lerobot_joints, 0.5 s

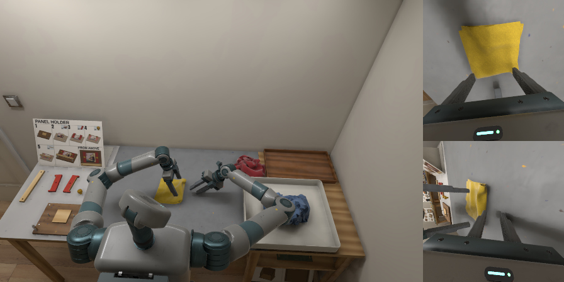R joints 60 49 -71 105 -79 57 -133, 569 -110 35, -1 71 -71, -7 -71 -70, 40. L joints 68 20 -68 103 -104 96 165, 569 -10 69, -1 -22 -98, 100 -3 0, 110. Torso joints 655. Base. Camera -354 -232 1349, 71 2 -70, 5 -100 2
{"right_j1.pos": 60.1, "right_j2.pos": 48.9, "right_j3.pos": -71.0, "right_j4.pos": 105.2, "right_j5.pos": -78.7, "right_j6.pos": 56.7, "right_j7.pos": -132.6, "right_grip.pos": 31, "left_j1.pos": 68.4, "left_j2.pos": 19.5, "left_j3.pos": -67.7, "left_j4.pos": 102.5, "left_j5.pos": -104.3, "left_j6.pos": 95.7, "left_j7.pos": 165.2, "left_grip.pos": 86, "t1.pos": 654.7, "forward.pos": 0.0, "left.pos": 0.0, "turn_left.pos": 0.0}

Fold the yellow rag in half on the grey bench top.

{"right_j1.pos": 60.1, "right_j2.pos": 48.9, "right_j3.pos": -71.0, "right_j4.pos": 105.3, "right_j5.pos": -78.7, "right_j6.pos": 56.7, "right_j7.pos": -132.7, "right_grip.pos": 31, "left_j1.pos": 68.2, "left_j2.pos": 18.1, "left_j3.pos": -67.7, "left_j4.pos": 101.2, "left_j5.pos": -105.0, "left_j6.pos": 94.7, "left_j7.pos": 165.0, "left_grip.pos": 86, "t1.pos": 654.7, "forward.pos": -0.1, "left.pos": 0.1, "turn_left.pos": 0.0}
